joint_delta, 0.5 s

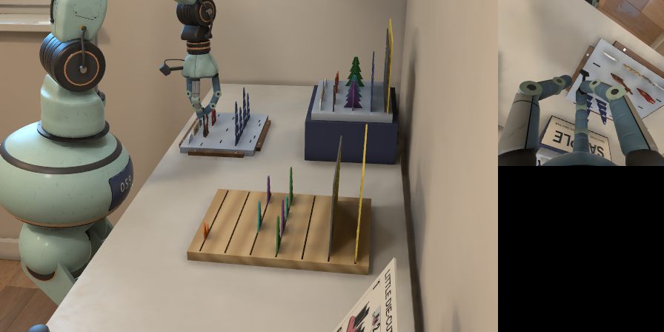R joints -43 8 138 -19 32 -29, 222 194 126, 3 -8 -100, 3 100 -8, 10, tips 0 -24 146, 6 4 145, -7 5 145. Torso joints 282. Base. Camera 629 -1349 712, -17 89 -43, 98 17 -3

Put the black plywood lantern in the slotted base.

R463560498477449566506t500500500i482498490m518498490 B500500500
